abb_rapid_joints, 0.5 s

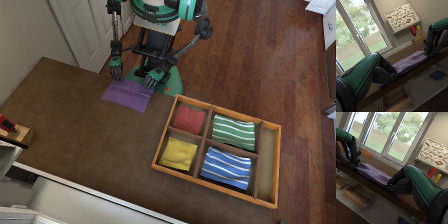R joints -18 23 -18 125 -7 -10 29, 437 -78 753, 58 38 -72, 72 16 67, 0, tips 15 39 126, 22 51 126, 4 49 126, -12 47 121, -28 49 109. L joints -19 19 -17 125 2 -11 16, 435 73 754, 58 -38 -72, -73 15 -67, 0, tips 15 -37 125, 21 -51 126, 4 -51 126, -12 -47 121, -28 -49 109. Torso joints 189. Base. Camera 1098 355 1764, -47 -8 -88, -30 95 7
T_ROB_R: MoveAbsJ [-17.6,22.9,-17.8,124.7,-7.4,-9.9,28.7], vmax, fine, tool0;
T_ROB_R: g_MoveTo 0.0;
T_ROB_R: Set_thumb [15.3,39.5,126.0];
T_ROB_R: Set_index [22.2,50.7,125.8];
T_ROB_R: Set_middle [3.6,48.7,126.3];
T_ROB_R: Set_ring [-12.1,46.9,121.5];
T_ROB_R: Set_little [-28.0,49.4,109.3];
T_ROB_L: MoveAbsJ [-18.9,18.7,-16.9,125.2,1.9,-11.0,16.1], vmax, fine, tool0;
T_ROB_L: g_MoveTo 0.0;
T_ROB_L: Set_thumb [14.9,-37.4,125.5];
T_ROB_L: Set_index [21.4,-51.0,125.9];
T_ROB_L: Set_middle [4.0,-50.8,125.7];
T_ROB_L: Set_ring [-12.2,-46.8,121.2];
T_ROB_L: Set_little [-27.6,-48.9,109.0];
Set_torso [189.4];
Set_base [0.0,0.0,0.0];

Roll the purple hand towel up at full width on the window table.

T_ROB_R: MoveAbsJ [-20.2,22.4,-17.4,125.8,-8.1,-8.9,28.2], vmax, fine, tool0;
T_ROB_R: Set_thumb [16.3,57.6,119.9];
T_ROB_R: Set_index [20.4,40.8,122.4];
T_ROB_R: Set_middle [4.6,43.5,123.9];
T_ROB_R: Set_ring [-12.1,46.8,121.5];
T_ROB_R: Set_little [-27.8,50.2,109.3];
T_ROB_L: MoveAbsJ [-21.3,18.4,-16.8,126.0,1.2,-9.7,15.6], vmax, fine, tool0;
T_ROB_L: g_MoveTo 0.4;
T_ROB_L: Set_thumb [15.9,-54.1,119.7];
T_ROB_L: Set_index [20.3,-42.3,122.9];
T_ROB_L: Set_middle [4.4,-46.0,123.2];
T_ROB_L: Set_ring [-12.1,-47.5,122.0];
T_ROB_L: Set_little [-27.6,-49.6,109.0];
Set_base [0.1,0.0,0.0];
